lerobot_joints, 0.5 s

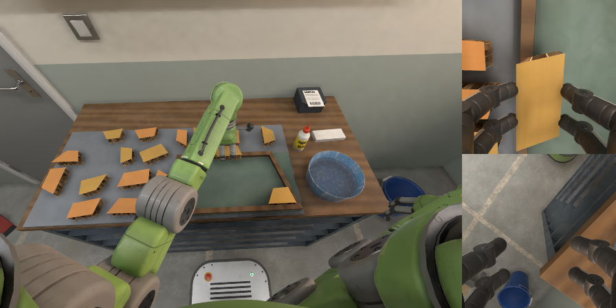R joints 66 -35 96 53 117 152 9, 229 -528 109, 0 0 -100, 75 66 0, 64, tips 18 -40 147, 18 40 147, -18 40 147, -18 -40 146. L joints -25 5 81 18 47 -131 75, 525 -6 99, 0 1 -100, -100 -5 0, 41, tips 18 28 146, 18 -29 146, -18 -30 146, -18 29 147. Torso joints 750. Base. Head -3 56. Camera 103 -5 705, 56 -2 -83, -5 -100 0
{"right_j1.pos": 66.0, "right_j2.pos": -34.8, "right_j3.pos": 95.9, "right_j4.pos": 53.1, "right_j5.pos": 116.7, "right_j6.pos": 152.0, "right_j7.pos": 9.3, "right_grip.pos": 51, "right_thumb_x.pos": 18.4, "right_thumb_y.pos": -40.2, "right_thumb_z.pos": 146.8, "right_index_x.pos": 18.4, "right_index_y.pos": 39.6, "right_index_z.pos": 146.6, "right_middle_x.pos": -18.4, "right_middle_y.pos": 39.6, "right_middle_z.pos": 146.6, "right_ring_x.pos": -18.4, "right_ring_y.pos": -39.9, "right_ring_z.pos": 146.4, "left_j1.pos": -24.9, "left_j2.pos": 4.7, "left_j3.pos": 81.2, "left_j4.pos": 18.0, "left_j5.pos": 47.0, "left_j6.pos": -131.1, "left_j7.pos": 75.3, "left_grip.pos": 32, "left_thumb_x.pos": 18.4, "left_thumb_y.pos": 28.2, "left_thumb_z.pos": 146.5, "left_index_x.pos": 18.4, "left_index_y.pos": -28.6, "left_index_z.pos": 146.4, "left_middle_x.pos": -18.4, "left_middle_y.pos": -29.6, "left_middle_z.pos": 146.4, "left_ring_x.pos": -18.4, "left_ring_y.pos": 28.8, "left_ring_z.pos": 146.5, "t1.pos": 750.3, "forward.pos": 0.0, "left.pos": 0.0, "turn_left.pos": 0.0, "pan.pos": -2.6, "tilt.pos": 56.1}

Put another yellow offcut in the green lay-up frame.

{"right_j1.pos": 66.0, "right_j2.pos": -35.1, "right_j3.pos": 96.6, "right_j4.pos": 53.0, "right_j5.pos": 116.4, "right_j6.pos": 152.3, "right_j7.pos": 9.0, "right_grip.pos": 51, "right_thumb_x.pos": 18.4, "right_thumb_y.pos": -40.2, "right_thumb_z.pos": 146.9, "right_index_x.pos": 18.4, "right_index_y.pos": 39.5, "right_index_z.pos": 146.8, "right_middle_x.pos": -18.4, "right_middle_y.pos": 39.5, "right_middle_z.pos": 146.8, "right_ring_x.pos": -18.4, "right_ring_y.pos": -40.0, "right_ring_z.pos": 145.8, "left_j1.pos": -36.9, "left_j2.pos": 20.6, "left_j3.pos": 65.9, "left_j4.pos": 15.6, "left_j5.pos": 45.3, "left_j6.pos": -127.3, "left_j7.pos": 83.5, "left_grip.pos": 21, "left_thumb_x.pos": 18.4, "left_thumb_y.pos": 19.1, "left_thumb_z.pos": 144.4, "left_index_x.pos": 18.4, "left_index_y.pos": -14.3, "left_index_z.pos": 142.6, "left_middle_x.pos": -18.4, "left_middle_y.pos": -15.7, "left_middle_z.pos": 143.4, "left_ring_x.pos": -18.4, "left_ring_y.pos": 14.9, "left_ring_z.pos": 142.8, "t1.pos": 748.5, "forward.pos": 0.0, "left.pos": 0.2, "turn_left.pos": 0.0, "pan.pos": -2.6, "tilt.pos": 56.1}
